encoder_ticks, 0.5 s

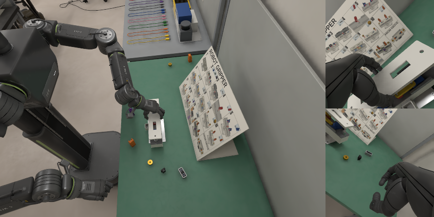R joints 106 115 -113 128 68 -52 19, 359 -441 202, 0 0 -100, 100 1 0, 9, tips 15 24 91, 15 54 91, 5 37 62, -8 34 56, -18 33 50. L joints 82 -3 -101 75 46 -73 89, 554 -120 146, 0 0 -100, -100 -1 0, 54, tips 13 -6 104, 20 -73 105, 6 -73 105, -8 -35 47, -18 -35 43. Torso joints 799. Base. Camera 614 -592 912, -2 56 -83, 100 -7 -7
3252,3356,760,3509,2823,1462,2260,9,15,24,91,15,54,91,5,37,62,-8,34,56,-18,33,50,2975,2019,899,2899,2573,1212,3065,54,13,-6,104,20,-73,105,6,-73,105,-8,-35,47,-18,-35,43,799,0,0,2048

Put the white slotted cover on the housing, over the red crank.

3252,3357,762,3510,2825,1459,2259,9,15,24,91,15,54,91,5,36,62,-8,34,56,-18,33,49,2945,2017,922,2898,2532,1194,3065,39,13,-19,104,19,-67,105,5,-66,104,-8,-35,47,-18,-34,43,798,0,0,2048
